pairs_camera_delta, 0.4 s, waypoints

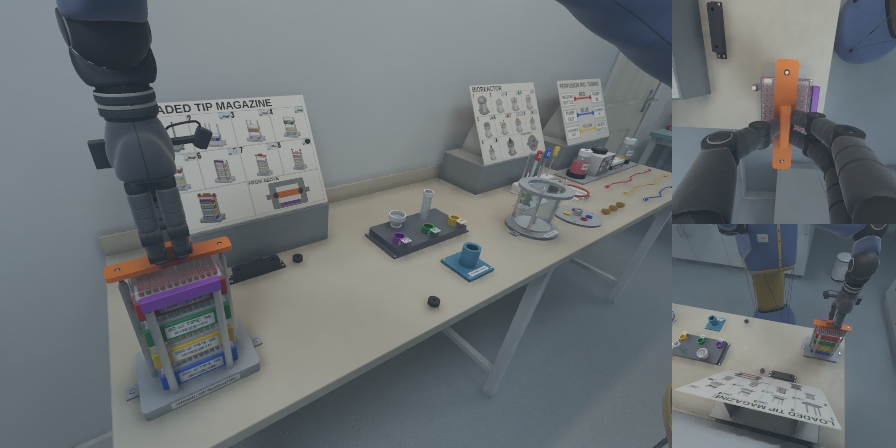R -240 27 471, -3 86 51, 51 45 -73, 8, tips 0 -15 176, 15 15 178, -15 15 178. Base. Camera 542, 4 -86 -50

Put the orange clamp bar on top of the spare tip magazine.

position x=+0 y=+7 z=+4 rotation rx=+0.0 ry=+0.0 rz=+0.1 grip=-8 thumb thumb_x=+0 thumb_y=+18 thumb_z=-9 index index_x=+0 index_y=-16 index_z=-7 middle middle_x=+0 middle_y=-15 middle_z=-7 | base forward=+0 left=+0 turn_left=+0.0
